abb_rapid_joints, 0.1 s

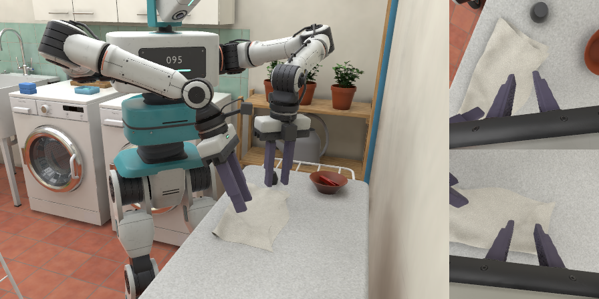R joints 107 14 -117 82 -76 48 15, 569 17 948, 26 30 -92, 75 -66 0, 40. L joints 106 30 -112 88 107 -77 48, 500 149 947, -3 -2 -100, 9 100 -2, 34. Torso joints 372. Camera 1225 -338 1345, -85 40 -35, 42 91 1
T_ROB_R: MoveAbsJ [106.9,14.3,-116.8,82.2,-75.9,48.1,14.9], vmax, fine, tool0;
T_ROB_R: g_MoveTo 40.0;
T_ROB_L: MoveAbsJ [106.2,29.9,-112.0,88.2,106.9,-77.2,48.1], vmax, fine, tool0;
T_ROB_L: g_MoveTo 34.3;
Set_torso [372.4];

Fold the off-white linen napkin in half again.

T_ROB_R: MoveAbsJ [107.4,15.0,-117.0,84.5,-76.3,47.8,16.1], vmax, fine, tool0;
T_ROB_L: MoveAbsJ [106.0,29.2,-112.2,86.5,107.2,-76.8,58.6], vmax, fine, tool0;
T_ROB_L: g_MoveTo 46.2;
